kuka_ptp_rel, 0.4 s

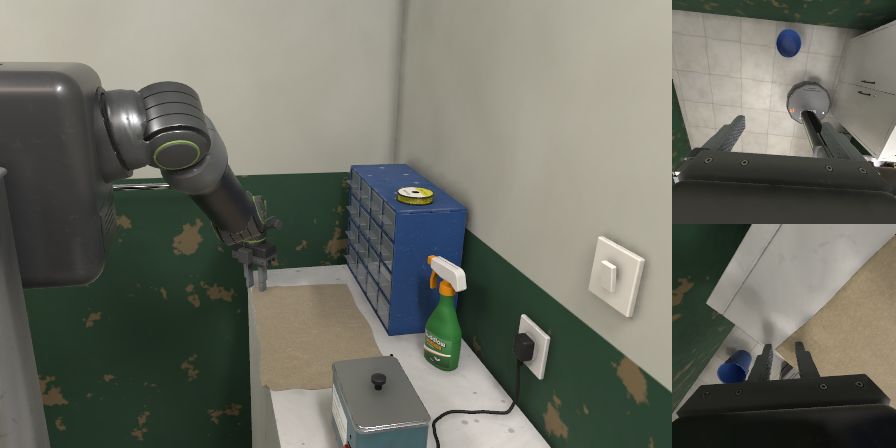R joints 42 21 35 18 -77 37, 622 -393 913, 1 -4 -100, -71 -71 2, 32. L joints 7 145 135 -41 61 -150, 311 320 1370, 0 0 -100, 0 -100 0, 110. Torso joints 921. Camera -749 -281 1576, 92 -22 -34, -22 -98 3

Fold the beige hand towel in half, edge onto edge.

R: PTP_REL {A1 -0.56, A2 0.60, A3 0.61, A4 0.84, A5 -0.51, A6 -0.38}
R: GRIP(13.7)
L: PTP_REL {A1 -0.11, A2 0.11, A3 -0.06, A4 0.08, A5 -0.09, A6 -0.11}
